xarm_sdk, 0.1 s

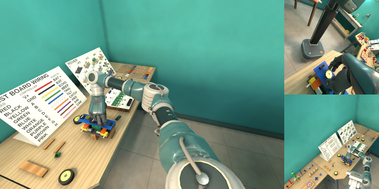R 531 -311 882, -1 0 -100, -67 74 0, 30, tips 15 25 124, 23 70 125, 6 70 125, -10 40 66, -21 39 59. Base. Head -53 37. Camera 106 -75 1382, 48 -64 -60, -80 -60 0
arm.set_servo_cartesian([530.6, -311.3, 882.3, 179.8, -0.3, -138.0])
arm.set_gripper_position(266)
arm.move_thumb(15.2, 24.5, 123.8)
arm.move_index(23.4, 69.6, 125.3)
arm.move_middle(6.0, 69.6, 125.0)
arm.move_ring(-9.8, 40.1, 66.3)
arm.move_little(-21.0, 38.8, 59.2)
base.move(0.0, 0.0, 0.0)
head.move(-53.4, 36.5)

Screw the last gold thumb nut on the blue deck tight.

arm.set_servo_cartesian([531.3, -311.6, 875.4, 179.8, -0.3, -137.7])
arm.set_gripper_position(227)
arm.move_thumb(15.2, 28.5, 122.8)
arm.move_index(23.4, 66.7, 124.3)
arm.move_middle(6.0, 67.6, 124.0)
arm.move_ring(-9.9, 40.6, 66.1)
arm.move_little(-20.7, 38.8, 59.2)
base.move(0.1, 0.0, 0.0)
head.move(-53.2, 36.6)
